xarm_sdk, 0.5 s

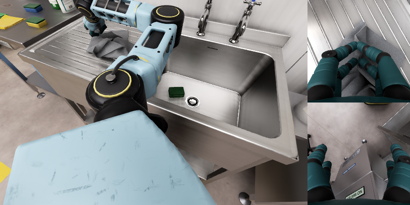R 418 -242 1033, 0 0 -100, 0 100 0, 112, tips 19 -66 131, 19 66 131, -19 66 131, -19 -66 131. L 48 831 964, -4 70 -72, 93 29 23, 0, tips 19 2 132, 19 -8 132, -19 -9 132, -19 8 132. Camera 77 71 1300, 20 56 -80, 94 -34 0
right.set_servo_cartesian([417.9, -241.7, 1033.3, -179.9, -0.1, -180.0])
right.set_gripper_position(850)
right.move_thumb(18.6, -65.9, 131.1)
right.move_index(18.6, 65.8, 131.2)
right.move_middle(-18.6, 65.8, 131.2)
right.move_ring(-18.6, -65.8, 131.2)
left.set_servo_cartesian([48.1, 831.3, 963.9, 161.9, -41.1, 119.5])
left.set_gripper_position(0)
left.move_thumb(18.7, 2.3, 131.7)
left.move_index(18.6, -7.9, 132.2)
left.move_middle(-18.6, -9.2, 132.2)
left.move_ring(-18.6, 8.1, 132.2)

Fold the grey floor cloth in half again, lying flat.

right.set_servo_cartesian([418.0, -241.7, 1033.2, -180.0, -0.1, -180.0])
right.move_thumb(18.6, -65.8, 131.2)
right.move_index(18.6, 65.7, 131.2)
right.move_middle(-18.6, 65.7, 131.2)
right.move_ring(-18.6, -65.7, 131.2)
left.set_servo_cartesian([35.3, 824.8, 946.5, 161.1, -40.6, 119.7])
left.move_thumb(18.7, -12.7, 124.1)
left.move_index(18.6, 14.8, 119.8)
left.move_middle(-18.6, 13.7, 120.5)
left.move_ring(-18.6, -14.8, 120.1)
